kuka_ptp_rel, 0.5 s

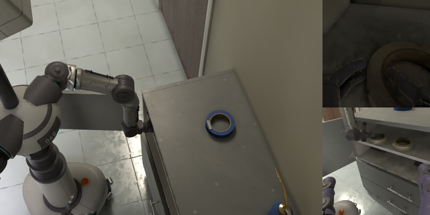R joints 113 54 22 111 38 -39 -61, 304 -119 850, 16 93 -32, 99 -17 2, 83, tips 0 -50 96, 8 49 97, -8 49 97. L joints 75 29 19 81 17 74 79, 364 374 676, 65 66 -38, 71 -71 -1, 21, tips 0 16 95, 8 -16 97, -8 -16 96. Torso joints 256. Camera 775 -437 2358, -24 45 -86, 88 48 0

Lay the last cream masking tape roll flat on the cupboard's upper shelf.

L: PTP_REL {A1 -2.03, A2 -2.56, A3 0.47, A4 7.10, A5 0.05, A6 16.03, A7 3.40}
L: GRIP(64.9)
L: SET_thumb({thumb_x 0.0, thumb_y 17.6, thumb_z 0.7})
L: SET_index({index_x 0.0, index_y -16.6, index_z 0.5})
L: SET_middle({middle_x 0.0, middle_y -16.4, middle_z 0.6})
